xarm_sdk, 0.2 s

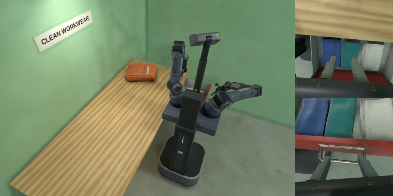R 467 -113 792, -10 56 -82, 99 17 0, 60. L 371 224 1013, 0 0 -100, 100 0 0, 34. Base. Camera -1203 -139 2184, 66 32 -68, 42 -91 -1
right.set_servo_cartesian([467.4, -112.5, 792.2, -179.9, -34.8, 99.6])
right.set_gripper_position(465)
left.set_servo_cartesian([371.5, 223.9, 1013.1, -180.0, 0.1, 89.9])
left.set_gripper_position(260)
base.move(0.0, 0.0, 0.0)

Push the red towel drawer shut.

right.set_servo_cartesian([461.0, -110.6, 761.4, -180.2, -38.1, 93.8])
left.set_servo_cartesian([371.3, 224.0, 1013.0, -180.0, 0.1, 89.9])
